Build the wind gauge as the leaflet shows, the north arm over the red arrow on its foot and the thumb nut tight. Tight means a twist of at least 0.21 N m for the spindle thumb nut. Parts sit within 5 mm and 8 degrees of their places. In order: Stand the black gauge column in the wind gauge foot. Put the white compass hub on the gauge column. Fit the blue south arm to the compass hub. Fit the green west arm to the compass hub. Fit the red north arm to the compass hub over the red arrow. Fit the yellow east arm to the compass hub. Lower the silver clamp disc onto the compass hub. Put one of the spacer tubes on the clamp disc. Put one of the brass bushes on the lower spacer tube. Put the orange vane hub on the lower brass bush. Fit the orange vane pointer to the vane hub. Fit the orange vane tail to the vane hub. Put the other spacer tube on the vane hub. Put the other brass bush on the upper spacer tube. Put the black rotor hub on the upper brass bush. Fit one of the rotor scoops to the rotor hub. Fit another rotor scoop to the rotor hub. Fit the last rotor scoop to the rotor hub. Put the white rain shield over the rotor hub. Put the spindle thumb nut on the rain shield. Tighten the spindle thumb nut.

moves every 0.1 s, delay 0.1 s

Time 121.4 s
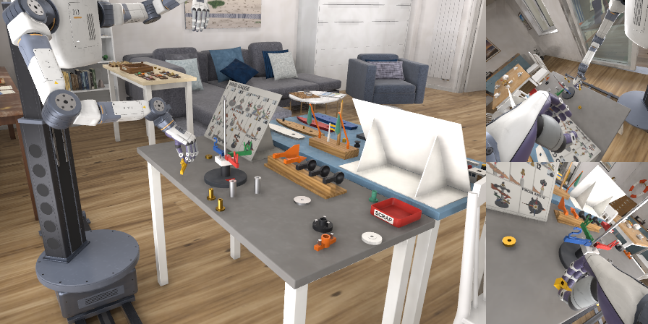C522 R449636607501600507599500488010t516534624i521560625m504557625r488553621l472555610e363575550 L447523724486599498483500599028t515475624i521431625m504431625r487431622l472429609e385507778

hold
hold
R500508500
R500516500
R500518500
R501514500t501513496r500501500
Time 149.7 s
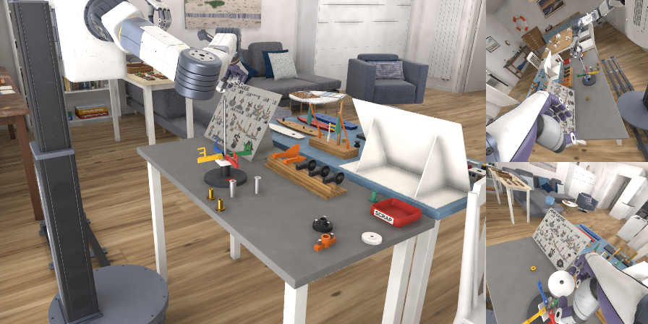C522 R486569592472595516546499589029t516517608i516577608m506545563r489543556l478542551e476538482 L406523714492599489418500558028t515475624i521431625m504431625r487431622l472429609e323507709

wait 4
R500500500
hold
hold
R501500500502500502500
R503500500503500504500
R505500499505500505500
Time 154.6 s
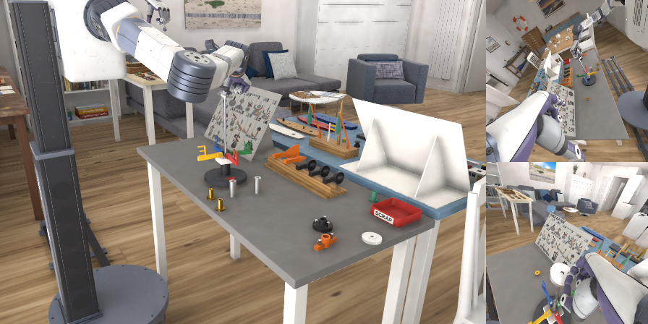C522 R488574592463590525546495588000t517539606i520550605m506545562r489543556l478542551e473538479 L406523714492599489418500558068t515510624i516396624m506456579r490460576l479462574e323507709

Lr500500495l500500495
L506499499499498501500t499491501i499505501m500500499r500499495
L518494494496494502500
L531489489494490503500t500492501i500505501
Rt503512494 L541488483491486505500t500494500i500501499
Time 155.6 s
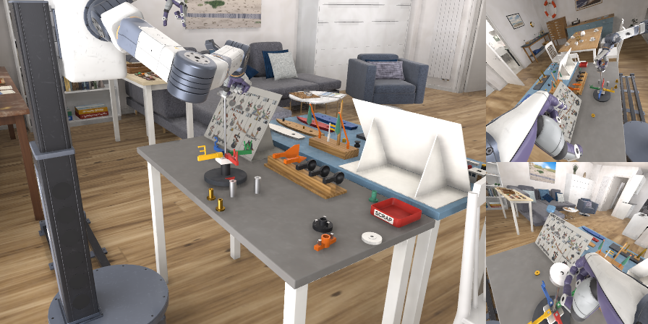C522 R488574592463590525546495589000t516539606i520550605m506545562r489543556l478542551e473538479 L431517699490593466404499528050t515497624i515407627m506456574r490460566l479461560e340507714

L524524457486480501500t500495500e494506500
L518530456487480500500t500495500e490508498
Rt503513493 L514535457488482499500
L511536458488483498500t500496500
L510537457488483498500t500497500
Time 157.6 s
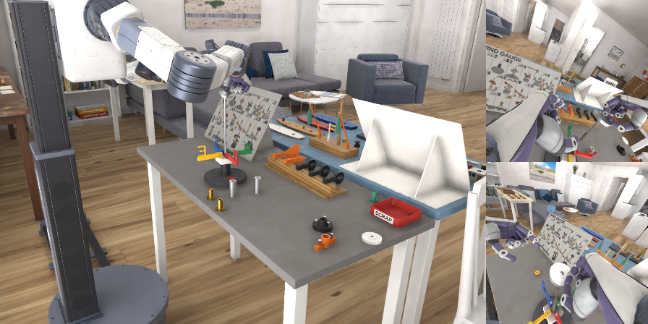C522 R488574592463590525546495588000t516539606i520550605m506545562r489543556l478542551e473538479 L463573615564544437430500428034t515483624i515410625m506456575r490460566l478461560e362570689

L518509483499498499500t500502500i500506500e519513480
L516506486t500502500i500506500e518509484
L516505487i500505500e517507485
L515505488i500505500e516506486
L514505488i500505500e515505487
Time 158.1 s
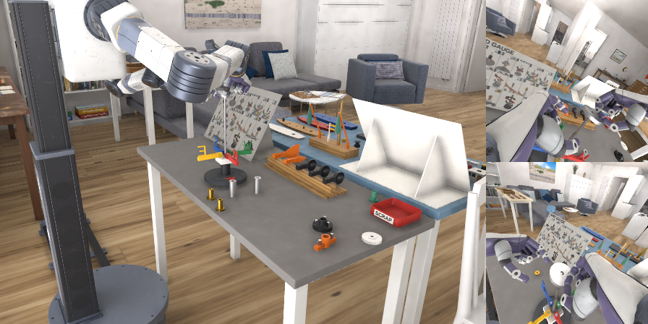C522 R488574592463590525546495588000t516539606i520550605m506545562r489543556l478542551e473538479 L472577606567542439432500426034t515487624i515419625m506456575r490460566l478461560e371578678

L513505489i500505500e513504488
L511504491i500505500
Li500505500
Li499505500
Li499504500
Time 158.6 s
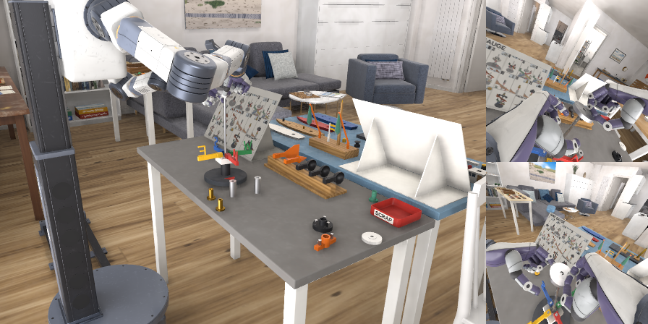C522 R488574592463590525546495588000t516539606i520550606m506545562r489543556l478542551e473538479 L478579600567542439432500426031t515487624i515426625m506456575r490460566l478461560e377579673

Li500505500
Li500505500
Li500505500
Li500505500
Li500505500
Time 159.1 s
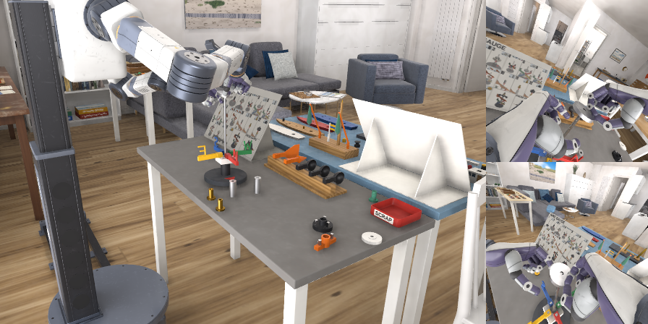C522 R488574592463590525546495588000t516539606i520550606m506545562r489543556l478542551e473538479 L478579601567542439432500426028t515487624i515433625m506456575r490460566l478461560e377579673

Li500505500
Li500506500
Li501506500
Lt500497500i500503500
Lt500490499i501506498m500500499r500500499l500500499
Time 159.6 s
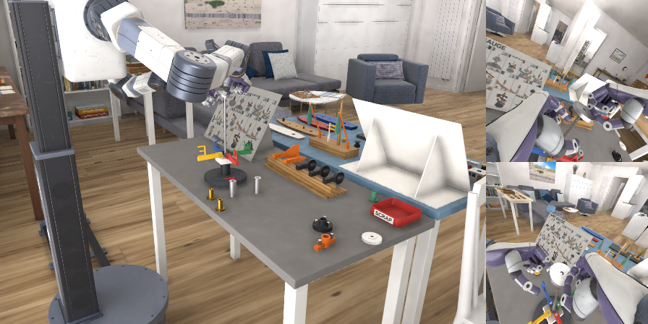C522 R488574592463590525546495588000t516539606i520550606m506545562r489543556l478542551e473538479 L478579601567542439432500426024t515487624i516441626m506456575r490460566l478461560e377579673

L500500503t500493500i500502500
Lt500493500
Lt500495501l501500500
Lt500494500m500500501
Lt500494500
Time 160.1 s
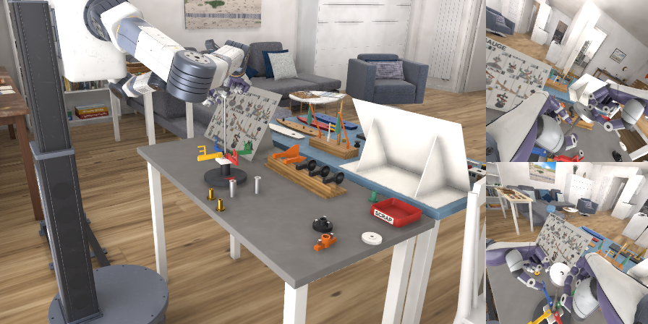C522 R488574592463590525546495588000t516539606i520550606m506545562r489543556l478542551e473538479 L478579601567542439432500426012t515478624i516444626m506456574r490460566l478461559e376579673

Lt500493500
Lt500494500
Lt500494500
Lt500494500
Lt500495500
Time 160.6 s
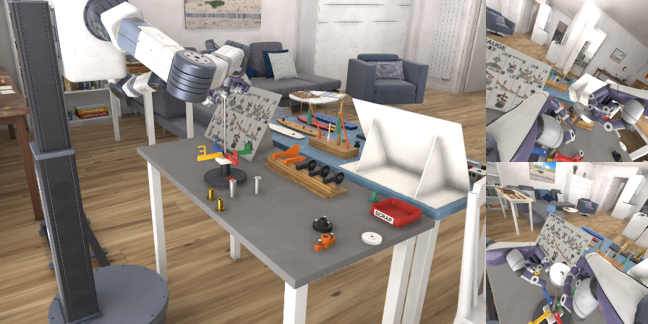C522 R488574592463590525546495588000t516539606i520550606m506545562r489543556l478542551e473538479 L478579601567542439432500426003t515468624i516444626m506456575r490460566l479461559e377579673

L501500500t500498500i500501500
L502500498t500494498i501507498m500500499
L503499496t500498500i500500499
L503499495i500498500
L503499494t500500501
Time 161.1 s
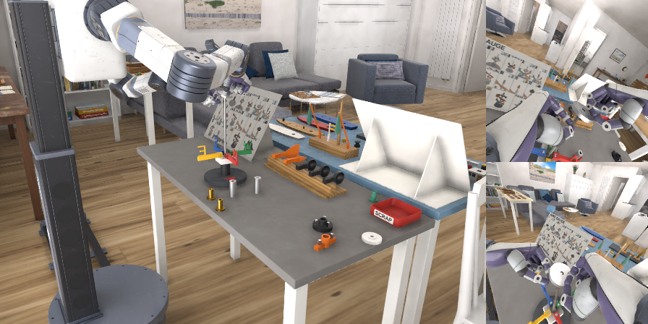C522 R488574592463590525546495588000t516539606i520550606m506545562r489543556l478542551e473538479 L479579600567542439432500426000t515462624i517448625m506456574r490460566l479461559e377580672

L502500494
L502499495m500500501
hold
L501500500
hold
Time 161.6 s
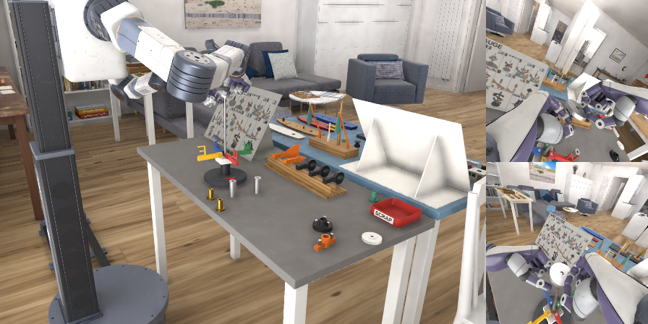C522 R488574592463590525546495588000t516539606i520550606m506545562r489543556l478542551e473538479 L480578597567543439432500426000t515462625i516445625m506456574r490460566l479461559e379581669

hold
hold
Rt502509497i500498500m500499501r500500501l500499501
Rt500495506i498511507m500501504r500500503l501498503 L500500502
Rt498477511i496531513m500499509r500498507l501499505
Rt499471510i496532511m500499509r500498508l501498506
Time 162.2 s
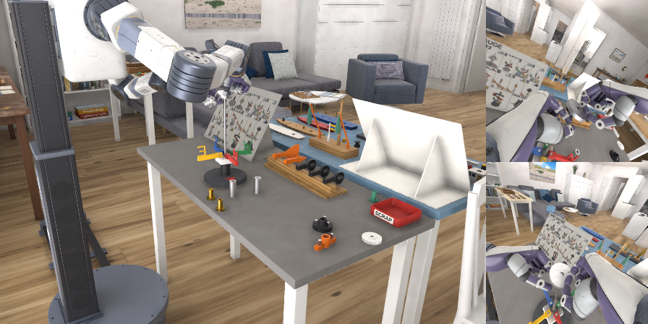C522 R488574592463590525546495588001t515534611i519554609m506545565r490542558l478540553e473538479 L480578597567543439432500426000t515462625i516444625m506456575r490460566l479461559e379581669

Rt500474505i497533507m500499507
Rt500485501i498526502m500499504r500499503l501499503
Rt500496500i499509501
Ri500498501l500500501
Rt500502500i500492500
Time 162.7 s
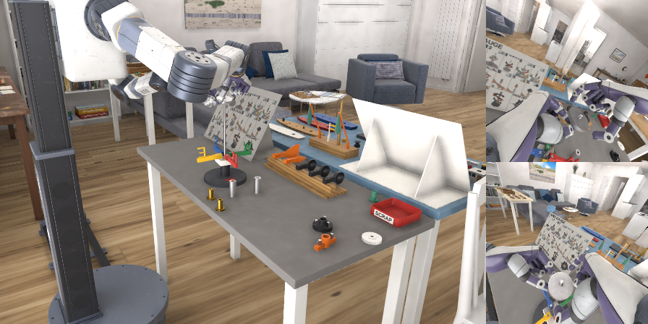C522 R488574593463590525546495588048t514505618i515593619m506543574r490540566l479539559e473538480 L480579597567542439433500426000t515462625i516444625m506456575r490460566l479461559e379581669

Rt501501500
Ri500498500
hold
hold
R504491498 Li500501500
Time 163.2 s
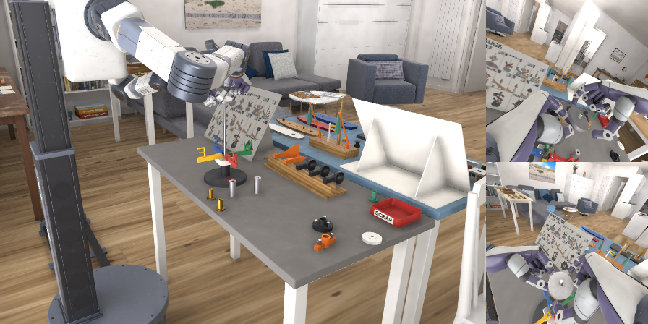C522 R488574593463590525546495588043t515507618i515587619m506543575r490540566l478539559e473538479 L480579597567542439432500426000t515462625i516444625m506456575r490460566l479461559e379581669

R509484495
R518482489499499499500
R526486483497499499500
R532490477496499498500
R534494475496499498500
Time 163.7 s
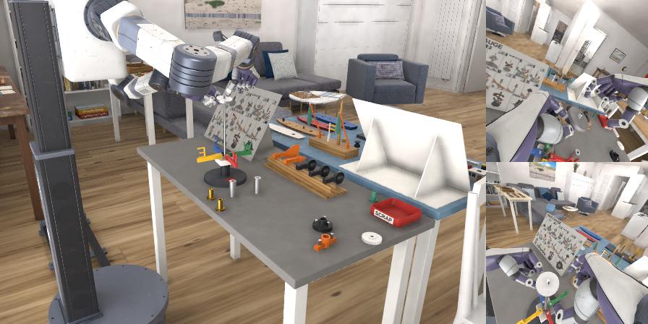C522 R496568587464591522546497589043t515507618i515587619m506543575r490540566l478539559e474534478 L480578597567542439432500426000t515462625i516445626m506456575r490460566l479461559e379581669

R534496475497499498500
R530497479497499499500
R523498484497499499500
R515499489
R507500494
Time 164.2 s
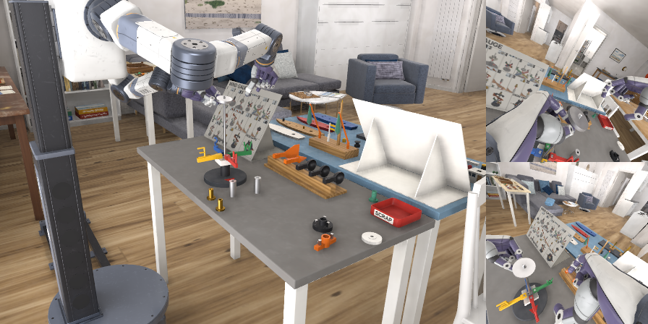C522 R511566577466592517544500590043t515507618i515587619m506543575r490540566l478539559e474531477 L480579597567542439433500426000t515462625i516445626m506456575r490460566l479461559e379581669

R503500498
R500500500
hold
hold
L502510501502498501500e501500499
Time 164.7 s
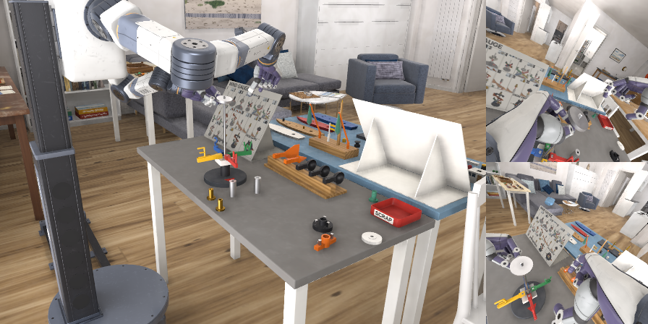C522 R512566576466593516544500590043t515507618i515587619m506543575r490540566l478539559e475531477 L480579597567542439432500426000t515462625i516445626m506456575r490460566l479461559e379581669

L502520502503497503500e501502497
L502527502506495507500e503504491
L501528500508493510500e507506485
L501528498509491512500e511505480
L501528498510491513500
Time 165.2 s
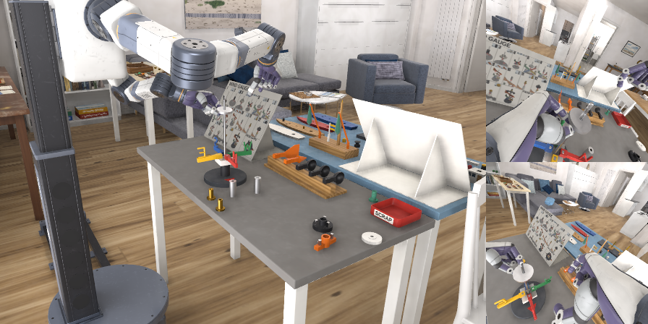C522 R512566576466593516544500590043t515507618i515587619m506543575r490540566l478539559e475531477 L481590598566554449439500421000t515462625i516445625m506456575r490460566l479461559e381582666

L501527498510491514500
L501527497509491514500i500499500
L501527497508491514500
L501527497508491514500e516501474
L501526497508491515500e518499475
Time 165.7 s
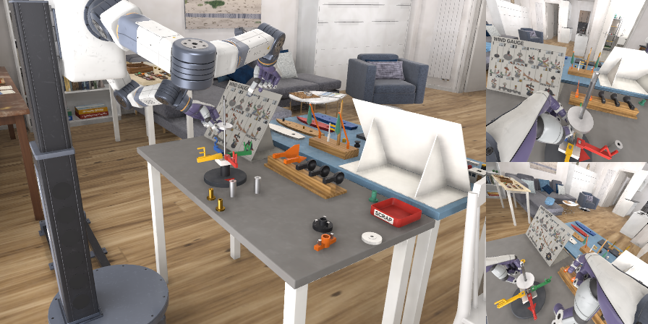C522 R512566576466593516544500590043t515507618i515587619m506543575r490540566l478539559e475531477 L481605598557576469452500412000t515462625i516444625m506456575r490460566l479461559e387585653

L502525496507491515500e522495478
L501524496506492514500e523492483
L501521497505493512500i500501500e523490488
L501517498504495509500t501500499e518491492
L501513499503497507500e513493495
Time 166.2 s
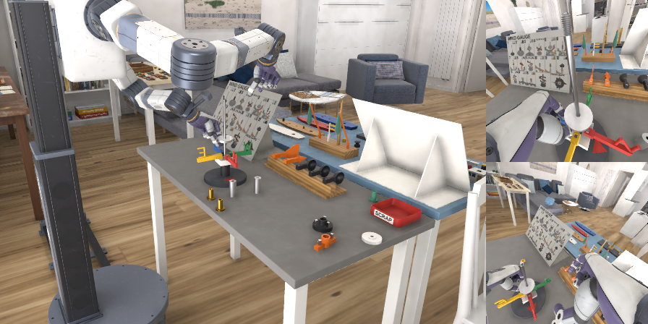C522 R512566576466593516544500590043t515507618i515587619m506543575r490540566l478539559e475531477 L480618597541590485465500406000t514462625i516444626m506456575r490460566l479461559e397582644

L499509501t501499499e509495499
L498506502501499503500t501499500e506496503
L495504502t501500500i500502499e504497505
L494503502t501496499i501506498m500500498r500500499l500500499e502497507
L492501502t500497499i501505499m500500497r500500497l500500497
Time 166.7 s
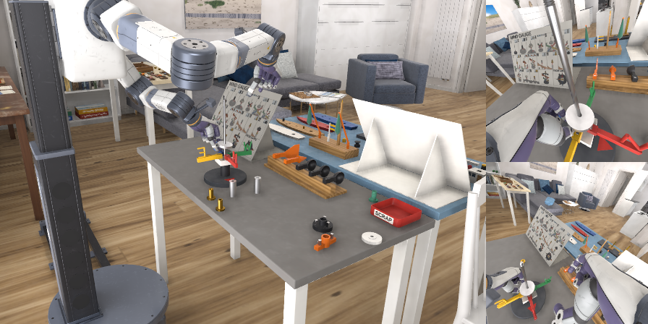C522 R512566576466593516544500590043t515507618i515587619m506543575r490540566l478539559e475531477 L479622597536593488467500405000t515462624i516446625m506456575r490460566l479461559e402579643

L492497503t500497499m500500497
L492489502i500502499m500500497r500500497l500500497
L493481503500500501500m500500497r500499498l500499498
L491474505500501502500t499501501i499496501m500500503r500499503l500500503
L488472507501502502500m500500502l500500503
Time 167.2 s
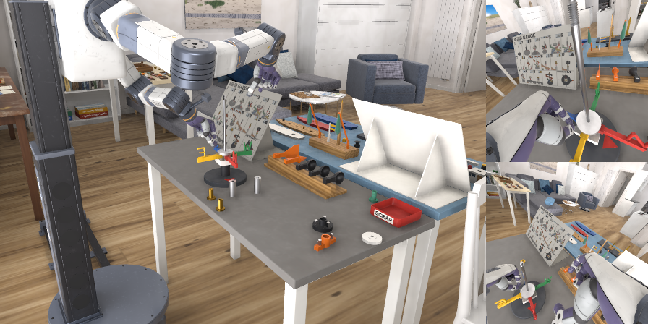C522 R512566576466593516544500590043t515507618i515587619m506543575r490540566l478539559e475531477 L475616599535593488467500406000t515460623i517448624m506456570r490460562l479460555e401579647

L487475507501503502500t500501501m500500502r500500504
L489481506501502502500m500500502l500500501
L494489503
hold
hold
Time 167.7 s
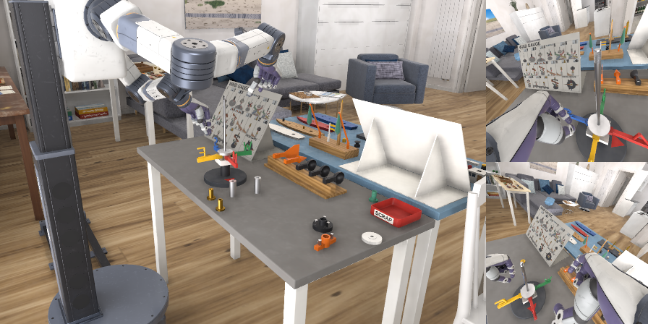C522 R512566576466593516544500590043t515507618i515587619m506543575r490540566l478539559e475531477 L470606601532594488464500407000t515462625i516444626m506456574r490460566l478461559e400578651

hold
hold
L499500499
hold
hold
hold
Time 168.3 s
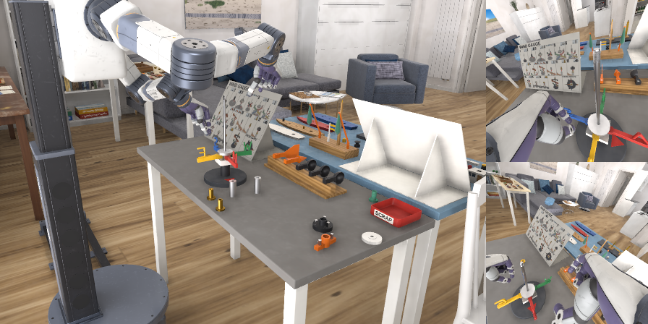C522 R512566576466593516544500590043t515507618i515587619m506543575r490540566l478539559e475531477 L470607601532594488464500407000t515462625i516444626m506456574r490460566l478461559e400578651

R496514496500503500500t501508492i502488488 L499493511500501501500
R492530492500507500500t501512488 L496485524500502501500
R488543488499510500500t501511490i501491491 L493477537501502501500
R486548486500512500500t499501500i499501501m500500499 L491473543501503502500
R484553485500513500500t500499499i500499500m500501500 L490471546501503502500e490487540
R484555485500513499500t500501498i500497499 L490471546501503502500e488485540
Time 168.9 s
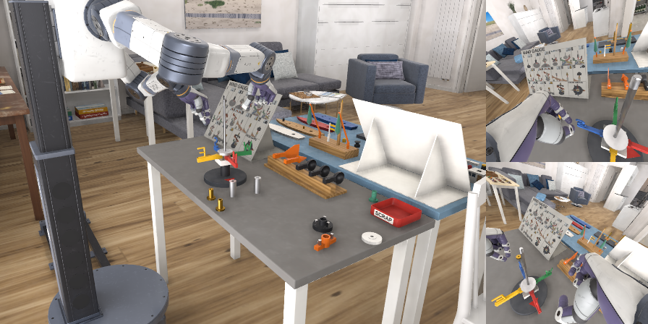C522 R508581571468593520555501584025t516519608i516575608m506543574r490540566l478539559e469527471 L467598614530595488461500408000t515462625i516444626m506456574r490460566l478461559e397576662

R484555485500513499500t501507495i501492496m500500498r500501498l501501499 L490471546501503502500e486484538
R484555485500513500500t500503499i500500499m500499500r500500501l501500500 L490470547501503502500e484483537
R484554485500513500500r500500501 L489470547501502502500e483481536
R484554485500513500500m500500501 L489469548501502502500e481479535
R485552486500512500500 L489469547501503502500e479478533
